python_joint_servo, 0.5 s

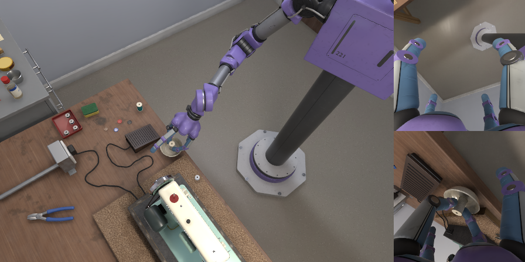R joints -2 29 103 37 -80 -40, 604 -461 18, 54 -19 -82, 33 95 0, 19, tips 0 -19 178, 116 0 177, 0 19 179, -117 0 177. L joints 24 146 122 -64 105 -105, 329 364 560, 0 0 -100, 0 -100 0, 195, tips 0 110 179, 110 0 179, 0 -110 179, -110 0 179. Camera 1045 -140 1174, -43 -21 -88, -55 83 7
right.servo_j([-0.030, 0.504, 1.795, 0.644, -1.401, -0.700])
right.gripper.move(0.019)
right.move_thumb(0.000, -0.019, 0.178)
right.move_index(0.116, 0.000, 0.177)
right.move_middle(0.000, 0.019, 0.179)
right.move_ring(-0.117, 0.000, 0.177)
left.servo_j([0.423, 2.545, 2.137, -1.115, 1.830, -1.840])
left.gripper.move(0.195)
left.move_thumb(0.000, 0.110, 0.179)
left.move_index(0.110, 0.000, 0.179)
left.move_middle(0.000, -0.110, 0.179)
left.move_ring(-0.110, 0.000, 0.179)

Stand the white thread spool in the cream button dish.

right.servo_j([-0.032, 0.504, 1.790, 0.641, -1.392, -0.704])
right.gripper.move(0.005)
right.move_thumb(0.000, -0.013, 0.175)
right.move_middle(0.000, 0.007, 0.173)
right.move_ring(-0.116, 0.000, 0.177)
